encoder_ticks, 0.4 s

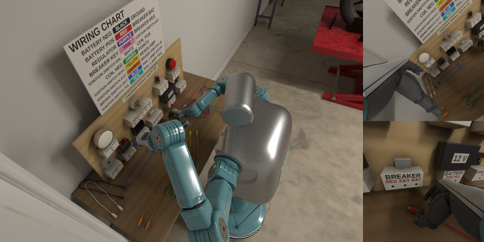R joints 73 35 -85 114 -164 78 -49, 563 -80 839, 33 47 -82, 82 -57 0, 14, tips 17 27 107, 18 67 108, 6 44 74. L joints 33 124 32 107 125 -93 32, 329 341 1283, 0 0 -100, -100 0 0, 96, tips 15 12 123, 21 -106 124, 4 -106 125. Torso joints 232. Base. Camera 13 601 1927, 35 -52 -78, -87 -49 -6
2884,2445,1078,3341,185,2938,1488,14,17,27,107,18,67,108,6,44,74,2428,3456,2414,3266,3472,995,2410,96,15,12,123,21,-106,124,4,-106,125,232,0,0,2048

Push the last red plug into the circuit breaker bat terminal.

2910,2400,1028,3288,181,2935,1538,14,17,27,107,17,67,108,6,44,74,2428,3455,2413,3267,3472,995,2411,96,15,12,123,21,-106,124,4,-106,125,232,0,0,2048
